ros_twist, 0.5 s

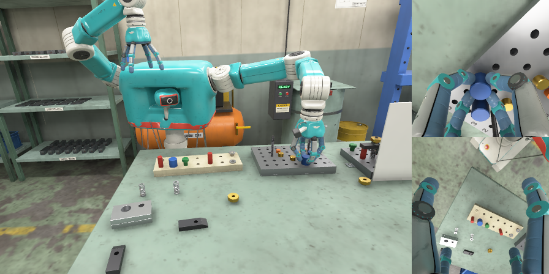R 352 39 322, 0 0 -100, 0 100 0, 126, tips 0 -73 123, 72 0 123, 0 72 123, -72 0 123. L 421 590 47, 0 0 -100, 23 -97 0, 24, tips 0 19 123, 18 0 123, 0 -18 123, -19 0 123. Base. Camera 1156 452 395, -91 -22 -36, -22 97 -4

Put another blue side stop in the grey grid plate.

right_twist: {linear: {x: 0.000, y: 0.000, z: 0.000}, angular: {x: 0.00, y: 0.00, z: 0.00}}
right_gripper: {position: 0.126}
right_thumb: {thumb_x: 0.000, thumb_y: 0.000, thumb_z: 0.000}
right_index: {index_x: 0.000, index_y: 0.000, index_z: 0.000}
right_middle: {middle_x: 0.000, middle_y: 0.000, middle_z: 0.000}
right_ring: {ring_x: 0.000, ring_y: 0.000, ring_z: 0.000}
left_twist: {linear: {x: 0.001, y: 0.000, z: 0.000}, angular: {x: 0.00, y: 0.00, z: 0.00}}
left_gripper: {position: 0.035}
left_thumb: {thumb_x: 0.000, thumb_y: 0.010, thumb_z: 0.001}
left_index: {index_x: 0.011, index_y: 0.000, index_z: 0.001}
left_middle: {middle_x: 0.000, middle_y: -0.010, middle_z: 0.001}
left_ring: {ring_x: -0.010, ring_y: 0.000, ring_z: 0.001}
cmd_vel: {linear: {x: 0.000, y: 0.000}, angular: {z: 0.000}}
